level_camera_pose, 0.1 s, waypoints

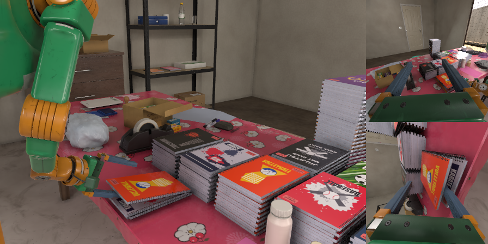R -154 411 742, 65 47 60, -38 88 -27, 80. L -447 78 888, 98 7 20, 20 -4 -98, 80. Camera 1070, 0 31 95, 100 0 0
R461603435565547560462588473080 L388519472598507520520496402080

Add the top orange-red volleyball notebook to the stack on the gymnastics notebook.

R457605432562553558457585469080 L388519472598507520520497402080
